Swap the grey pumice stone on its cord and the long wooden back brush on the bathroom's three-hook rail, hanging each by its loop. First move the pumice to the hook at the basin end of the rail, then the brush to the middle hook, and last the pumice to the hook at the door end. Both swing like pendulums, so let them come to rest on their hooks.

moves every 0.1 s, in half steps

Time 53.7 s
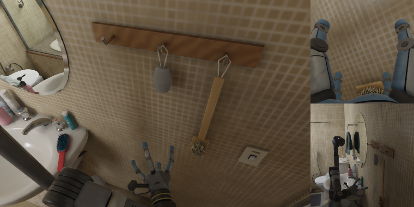C546 R493645326481507598594472521126t500427623i572500623m500572623r428500623e444615289

R499498498t500501500i499500500m500499500r501500500
R500496500494502499500t500512500i488500500m500488500r512500500
R505494504486508497500
R508492509475516495500t500511499i490500499m500490499r510500499
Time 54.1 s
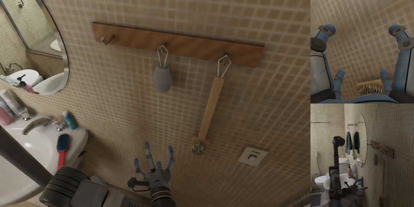C546 R495644327485514598594472519110t500438624i561500624m500561624r439500624e443615289

R513488513464522493500t500507499i490500499m500490499r510500499
R517484515457530490500t500506500i489500500m500489500r511500500
R522482514453538488500t500505500i488500500m500488500r512500500
R523480513457544486500t500505500i488500500m500488500r512500500
